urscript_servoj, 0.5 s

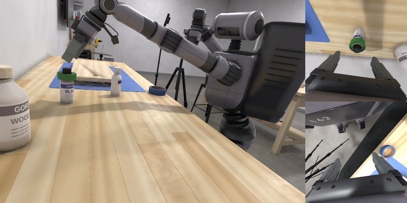R joints 129 2 -79 87 130 -102 94, 276 40 1146, 0 0 -100, 0 100 0, 94. L joints 111 20 82 39 91 79 154, 536 664 1091, 41 28 -87, -57 82 -1, 94. Torso joints 312. Camera 27 1127 1169, 36 -88 -30, -90 -42 14
servoj([2.2570, 0.0312, -1.3747, 1.5210, 2.2603, -1.7723, 1.6324]) # right
rq_move(0) # right
servoj([1.9348, 0.3492, 1.4316, 0.6787, 1.5939, 1.3817, 2.6825]) # left
rq_move(1) # left
set_torso([0.312])

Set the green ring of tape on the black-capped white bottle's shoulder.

servoj([2.0267, 0.2262, 1.3785, 0.8872, 1.5501, 1.4783, 2.5802]) # left
